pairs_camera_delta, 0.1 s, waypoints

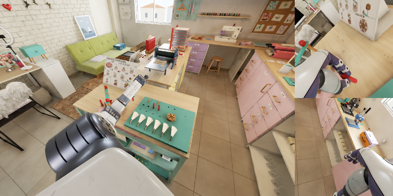R 446 151 276, 0 74 67, 93 -25 28, 96, tips 15 -12 123, 21 106 124, 4 106 125, -13 107 122, -28 104 102. L -126 -25 915, 0 73 68, 82 40 -42, 4, tips 15 -36 124, 24 -53 126, 6 -57 125, -9 -41 57, -21 -41 52. Head 51 42. Camera 720, 0 -74 -67

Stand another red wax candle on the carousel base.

R: position x=+0 y=+0 z=+1 | L: position x=-112 y=-9 z=+21 rotation rx=-0.1 ry=-23.1 rz=-19.1 grip=-4 thumb thumb_x=+2 thumb_y=-14 thumb_z=-5 index index_x=-2 index_y=+7 index_z=-3 middle middle_x=+0 middle_y=+7 middle_z=-3 ring ring_x=-1 ring_y=-2 ring_z=-2 little little_x=+0 little_y=+0 little_z=+0 | head pan=-0.9 tilt=+0.0
